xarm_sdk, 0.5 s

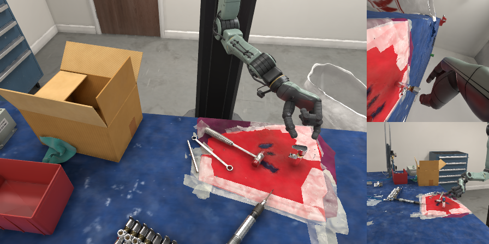R 593 246 112, 92 2 -39, 0 100 5, 24, tips 19 27 148, 20 86 150, 8 52 89, -13 49 80. Camera 1124 -67 681, -68 -8 -73, -12 99 0
arm.set_servo_cartesian([593.5, 246.4, 112.3, 172.4, 67.1, 172.9])
arm.set_gripper_position(175)
arm.move_thumb(19.3, 26.5, 148.4)
arm.move_index(19.6, 86.3, 150.3)
arm.move_middle(7.9, 52.4, 89.4)
arm.move_ring(-13.3, 48.7, 79.7)

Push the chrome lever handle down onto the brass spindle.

arm.set_servo_cartesian([593.8, 247.7, 117.5, 163.6, 61.0, 156.8])
arm.set_gripper_position(174)
arm.move_thumb(19.5, 26.3, 148.4)
arm.move_index(19.5, 86.4, 150.2)
arm.move_middle(7.9, 52.3, 89.2)
arm.move_ring(-13.3, 48.7, 79.8)
